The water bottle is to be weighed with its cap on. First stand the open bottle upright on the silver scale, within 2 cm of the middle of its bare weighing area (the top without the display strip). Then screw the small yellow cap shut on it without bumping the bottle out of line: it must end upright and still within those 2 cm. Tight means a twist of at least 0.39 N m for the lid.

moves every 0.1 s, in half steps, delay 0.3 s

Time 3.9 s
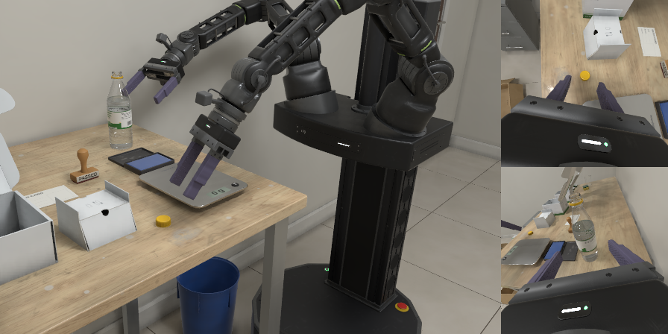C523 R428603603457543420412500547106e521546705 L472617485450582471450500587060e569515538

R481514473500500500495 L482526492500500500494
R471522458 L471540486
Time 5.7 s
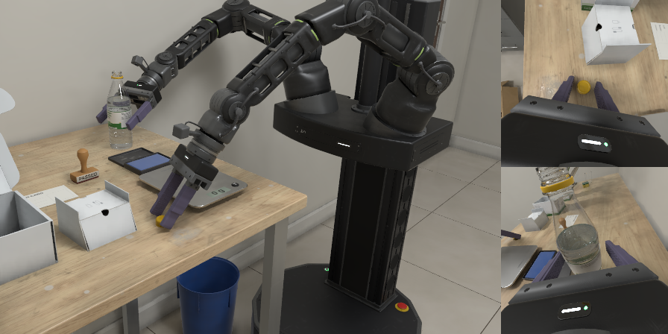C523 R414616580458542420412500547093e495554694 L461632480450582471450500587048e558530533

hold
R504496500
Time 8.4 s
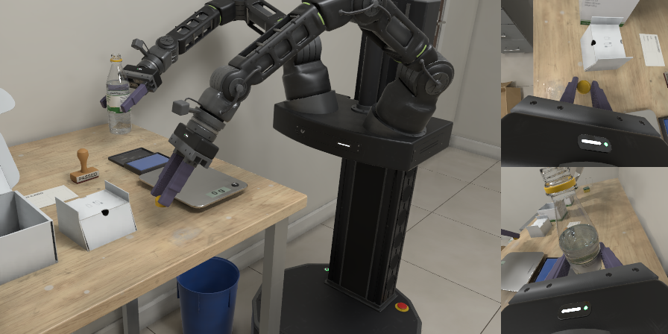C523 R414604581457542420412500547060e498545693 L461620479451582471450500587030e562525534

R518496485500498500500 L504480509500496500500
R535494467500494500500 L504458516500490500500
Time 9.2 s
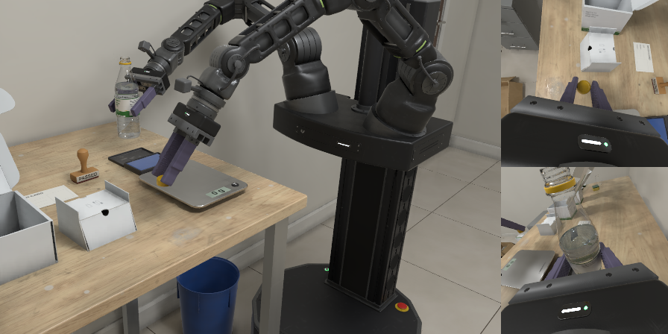C523 R425604570463542417409500541060e495543690 L462609484453582467442500581030e563518543

R580496421500484500500 L507426532498480499500
R579496423500482500500 L508428530500480500500
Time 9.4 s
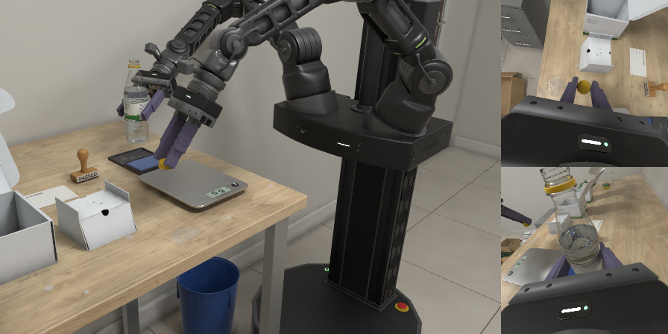C523 R433604561469542415406500534060e492542687 L463601488455582464436500577030e564515549

R577496422500482500500 L507434527501484498500
R577496422500484500500 L508444523501486498500
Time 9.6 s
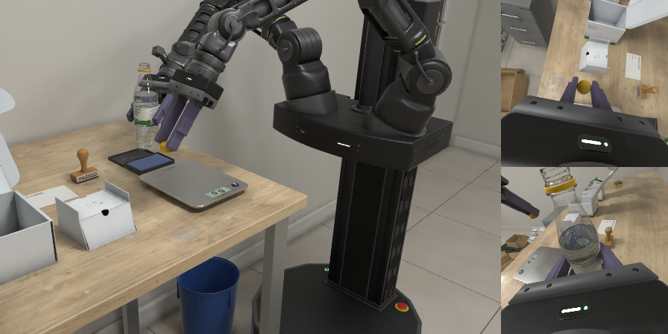C523 R441604552474542413404500529060e489540682 L463593491458582460431500573030e565512554

R572496428500486500500 L508458518500488500500
R564498438500486500500 L505470515500492500500
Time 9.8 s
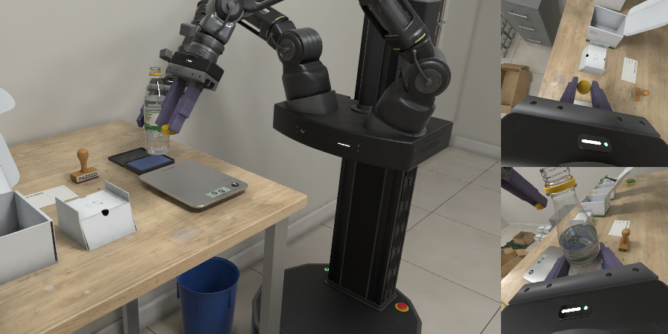C523 R448604545478542412403500524060e485539677 L464587494460582458427500568030e566511559

R551506451500488500500e475508455 L505482507
R542514464500492500500e479514465
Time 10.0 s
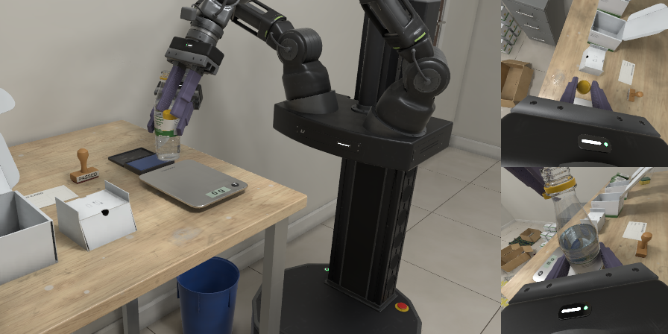C523 R458604534485542410401500516060e481538670 L464579497464582456422500563030e566510561

R525518480e483518477
R514518492502498501500e488518489
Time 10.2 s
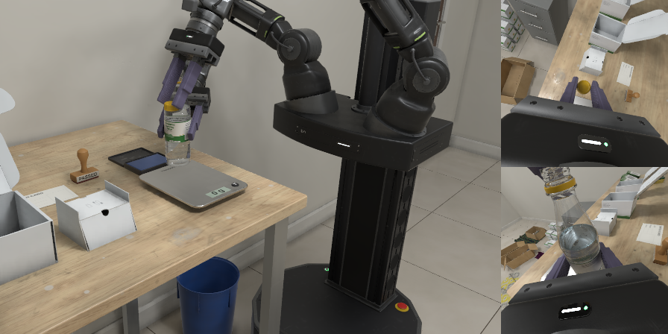C523 R465604527490542410401500511060e478538664 L465576499465582455420500560030e566510563

R506510497e493512496
Re498504499
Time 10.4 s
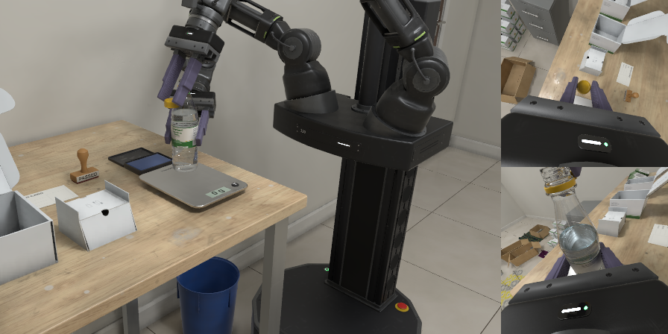C523 R469606523493542409400500508060e476539660 L465575499466582455420500560030e566510563

hold
hold
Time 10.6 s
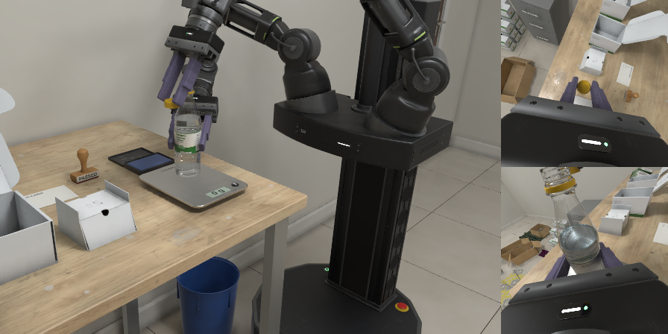C523 R470608522494542410400500507060e474541659 L465575499466582455420500560030e566509563

hold
R503500502
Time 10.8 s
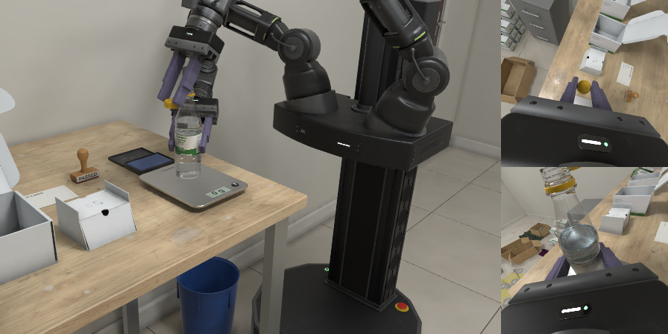C523 R471609521494543410400500507060e474542659 L465575499466582455420500560030e566510563

R503504502
R503506502
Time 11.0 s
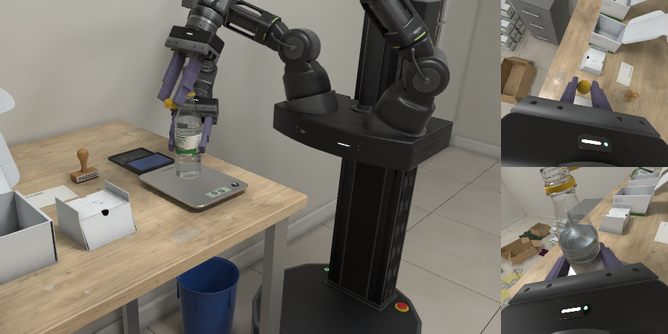C523 R471609521494543410400500507060e474542659 L465575499466582455420500560030e566510563

R502506501
R502506501
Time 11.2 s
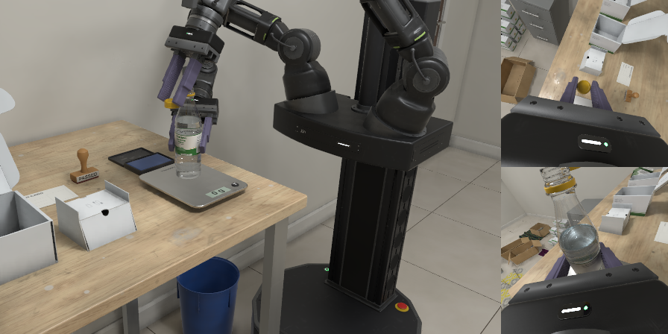C523 R471609522494543410400500507060e474542659 L465575499466582455420500560030e566510563

R504504500
R502496501
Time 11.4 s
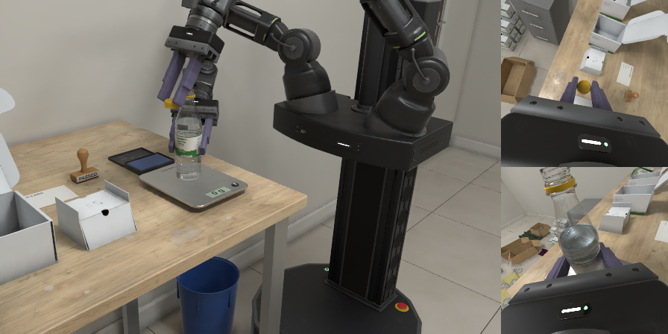C523 R471610522494543410400500507060e474543659 L465575499466582455420500560030e566510563

R503496499
R503496499
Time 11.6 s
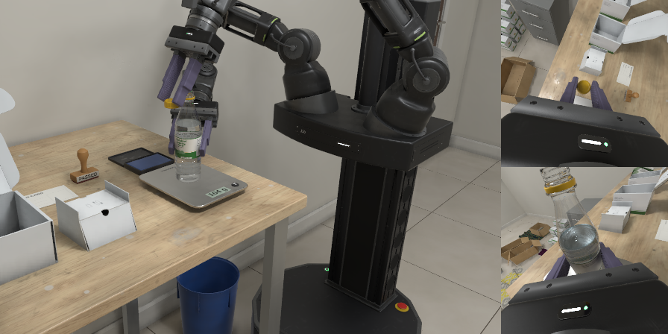C523 R471611522494542410400500507060e473544659 L465575499466582455420500560030e566510563

hold
hold
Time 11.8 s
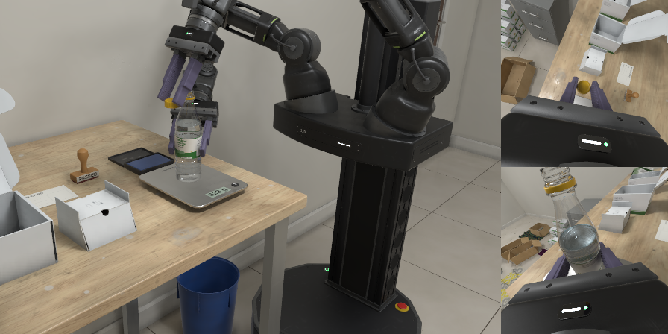C523 R471611522494542410400500507060e473544659 L465575499466582455420500560030e566510563

hold
R504498500500500500520
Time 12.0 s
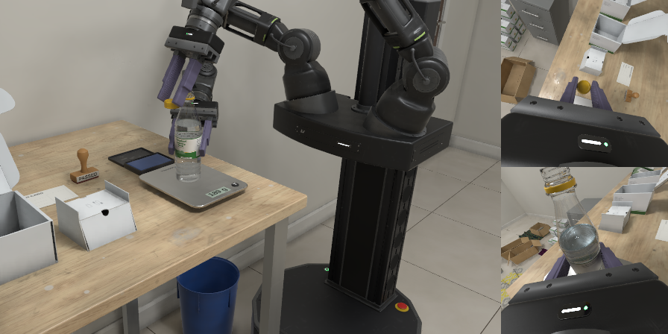C523 R470611522494543410400500507060e473544659 L465575499466582455420500560030e566510563

hold
hold
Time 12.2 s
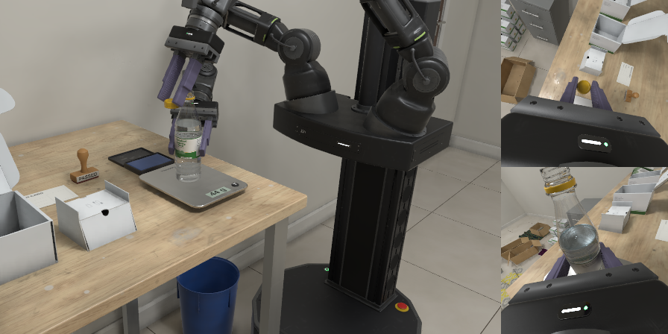C523 R471611522494543410400500507060e473544659 L465575499466582455420500560030e566510563

hold
hold
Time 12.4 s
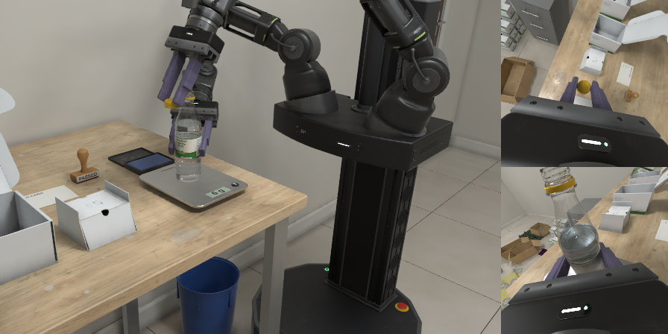C523 R471611522494543410400500507060e473544659 L465575499466582455420500560030e566510563

hold
L503498502500498500500
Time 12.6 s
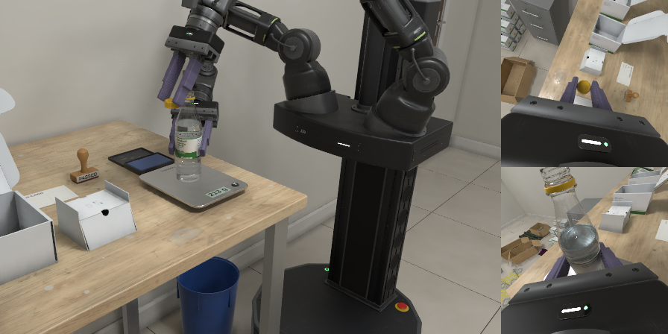C523 R471611522494542410400500507064e473544659 L465575499466582455420500560030e566510563

L506494517500488500500
R503500499 L510492536500478500500
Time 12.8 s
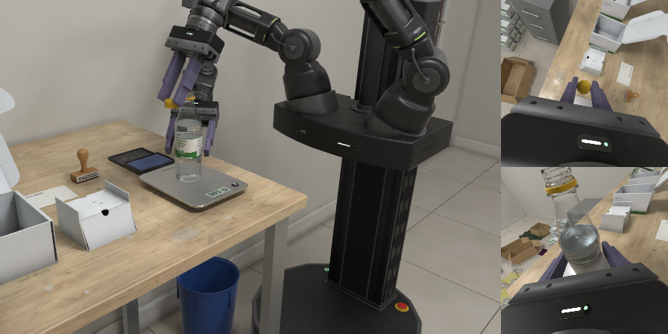C523 R471611522494542410400500507080e473544659 L465575499466582455420500560030e566510563

L514488556500466500500
R501498498 L517486567500456500500
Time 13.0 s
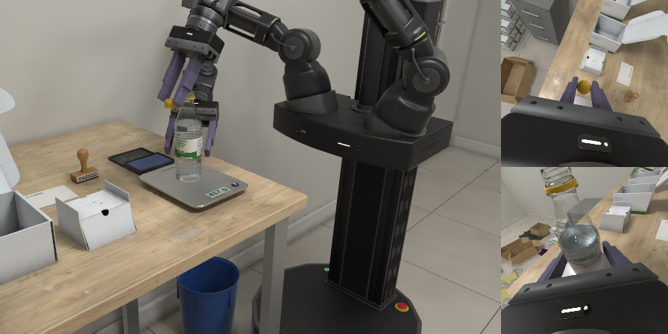C523 R471611522494543410400500507080e473544659 L465575499466582454420500560030e566510563

R501498498 L518486573498452499500
L520488569498454499500
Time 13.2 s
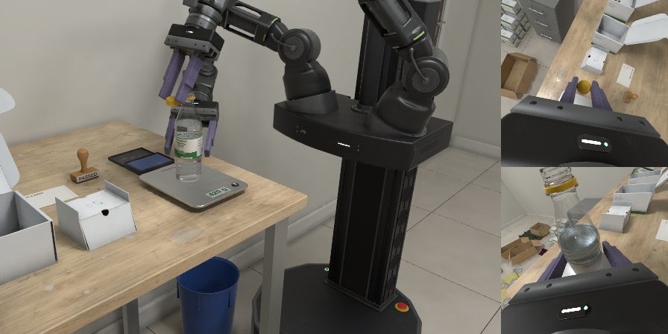C523 R471611521494543410400500507080e473544659 L466575503470582452415500553030e565510567

R503500499 L518488561500460500500
L516492548500468500500
